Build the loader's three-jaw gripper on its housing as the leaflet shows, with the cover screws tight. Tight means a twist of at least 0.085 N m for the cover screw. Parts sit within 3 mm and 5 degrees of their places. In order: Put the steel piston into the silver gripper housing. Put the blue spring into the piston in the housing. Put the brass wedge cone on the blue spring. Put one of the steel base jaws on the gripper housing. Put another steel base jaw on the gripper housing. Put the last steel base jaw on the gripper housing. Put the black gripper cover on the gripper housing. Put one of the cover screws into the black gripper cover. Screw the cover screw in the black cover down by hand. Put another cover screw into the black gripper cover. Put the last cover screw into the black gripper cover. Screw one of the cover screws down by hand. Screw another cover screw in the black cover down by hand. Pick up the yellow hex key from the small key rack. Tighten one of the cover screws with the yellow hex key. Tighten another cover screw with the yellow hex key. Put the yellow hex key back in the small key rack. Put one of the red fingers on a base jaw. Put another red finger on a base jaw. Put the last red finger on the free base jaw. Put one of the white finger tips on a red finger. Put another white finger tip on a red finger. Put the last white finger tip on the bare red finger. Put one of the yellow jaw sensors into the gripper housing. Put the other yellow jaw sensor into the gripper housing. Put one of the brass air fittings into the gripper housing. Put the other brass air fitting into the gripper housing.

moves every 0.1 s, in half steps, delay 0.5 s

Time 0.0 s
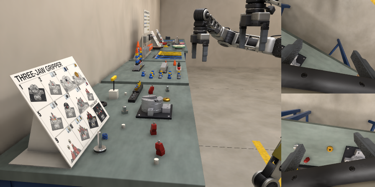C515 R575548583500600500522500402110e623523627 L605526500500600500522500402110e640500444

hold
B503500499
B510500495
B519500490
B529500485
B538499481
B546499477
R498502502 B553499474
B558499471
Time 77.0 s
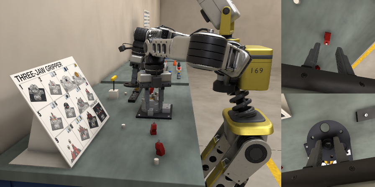C515 R494569545483598503516500599025e528518611 L511577474500600500599500516036e538518407

R525528489
R511518496
hold
hold
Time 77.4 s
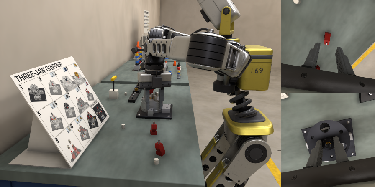C515 R510571539483598502515501599025e528517609 L511577474500600500599500516036e538518407

hold
R496504501502500500500
R493508503
hold
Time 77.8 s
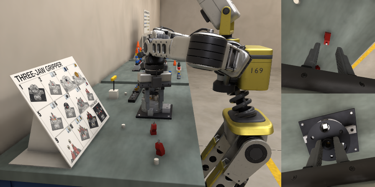C515 R513575537483599502515500599025e527519608 L511577474500600500599500516036e538518407

hold
hold
R500500498
hold
R500502498
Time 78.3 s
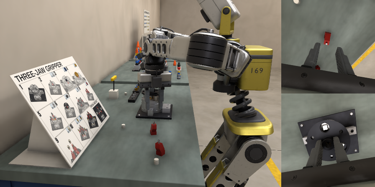C515 R513576538483598503515500599025e527519608 L511577474500600500599500516036e538518407

R500504500
R502504500
R502504500
R500506500
hold
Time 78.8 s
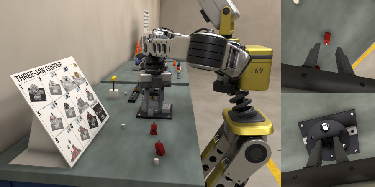C515 R513576537483598503515500599025e526519608 L511577474500600500599500516036e538518407

R500502500
R500502500
hold
hold
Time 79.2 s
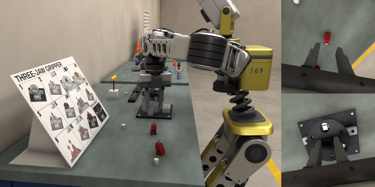C515 R513578537483598503515500599025e526520608 L511577474500600500599500516036e538518407

hold
R500502502
R500504502
R500508500
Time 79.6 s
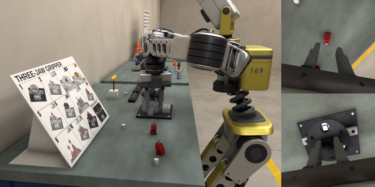C515 R513578537483598503515500599025e526520608 L511577474500600500599500516036e538518407

R500510500
R500510500
R500508498
R502508498
R502510500
R500508502
